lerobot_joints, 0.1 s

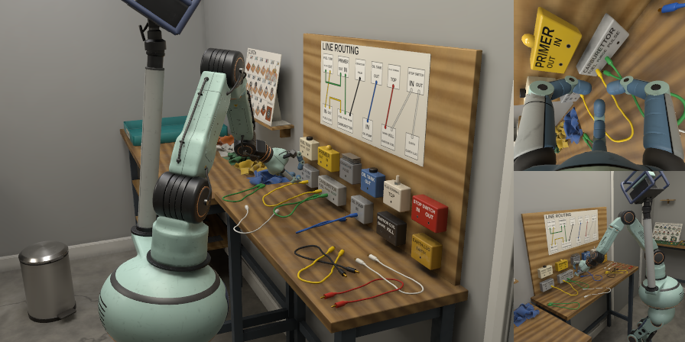R joints -51 26 116 71 -41 138, 466 370 137, 81 11 -57, -57 -8 -82, 25, tips 0 -21 133, 18 10 133, -18 10 133. Torso joints 280. Base. Camera -287 -1295 714, 32 90 -29, 94 -35 -2
{"j1.pos": -50.8, "j2.pos": 25.9, "j3.pos": 115.8, "j4.pos": 70.6, "j5.pos": -40.5, "j6.pos": 137.6, "grip.pos": 18, "thumb_x.pos": 0.0, "thumb_y.pos": -21.0, "thumb_z.pos": 132.5, "index_x.pos": 17.7, "index_y.pos": 10.1, "index_z.pos": 132.6, "middle_x.pos": -17.6, "middle_y.pos": 10.4, "middle_z.pos": 132.9, "t1.pos": 280.1, "forward.pos": 0.0, "left.pos": 0.0, "turn_left.pos": 0.0}

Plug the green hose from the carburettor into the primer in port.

{"j1.pos": -48.8, "j2.pos": 23.1, "j3.pos": 120.3, "j4.pos": 68.5, "j5.pos": -32.3, "j6.pos": 135.7, "grip.pos": 18, "thumb_x.pos": 0.0, "thumb_y.pos": -21.0, "thumb_z.pos": 132.6, "index_x.pos": 17.9, "index_y.pos": 10.1, "index_z.pos": 132.5, "middle_x.pos": -17.7, "middle_y.pos": 10.5, "middle_z.pos": 132.9, "t1.pos": 280.1, "forward.pos": 0.0, "left.pos": 0.0, "turn_left.pos": 0.0}
